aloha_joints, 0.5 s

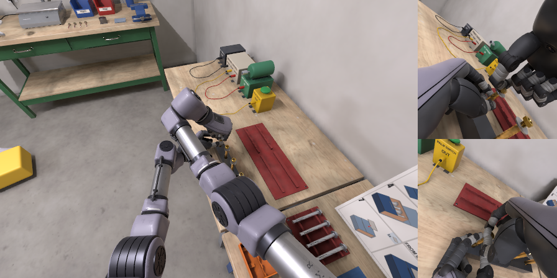R joints 65 -18 28 -43 -108 108, 661 -184 898, 1 -1 -100, -15 -99 1, 0, tips 16 41 108, 21 48 109, 5 45 63, -12 43 56, -28 40 50. L joints 51 -19 35 71 -51 -3, 659 -188 870, -25 -96 -16, -97 25 0, 2, tips 15 -38 124, 21 -54 124, 5 -56 124, -12 -43 55, -28 -40 51. Torso joints 350. Base. Head -16 52. Camera 233 -21 1457, 60 -17 -78, -27 -96 0
[0.891, -0.337, 0.605, 1.237, -0.896, -0.055, 0.02, 0.015, -0.038, 0.124, 0.021, -0.054, 0.124, 0.005, -0.056, 0.124, -0.012, -0.043, 0.055, -0.028, -0.040, 0.051, 1.140, -0.316, 0.483, -0.754, -1.876, 1.886, 0.00, 0.016, 0.041, 0.108, 0.021, 0.048, 0.109, 0.005, 0.045, 0.063, -0.012, 0.043, 0.056, -0.028, 0.040, 0.050, 0.350, 0.000, 0.000, 0.000, -0.273, 0.902]

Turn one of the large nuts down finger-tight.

[0.880, -0.335, 0.625, 1.225, -0.900, -0.040, 0.00, 0.021, -0.072, 0.107, 0.020, -0.041, 0.118, 0.005, -0.037, 0.113, -0.012, -0.043, 0.056, -0.028, -0.040, 0.051, 1.102, -0.314, 0.558, -0.766, -1.904, 1.848, 0.06, 0.016, 0.028, 0.108, 0.023, 0.066, 0.111, 0.005, 0.044, 0.073, -0.012, 0.040, 0.064, -0.027, 0.037, 0.057, 0.350, 0.000, 0.000, 0.000, -0.274, 0.902]
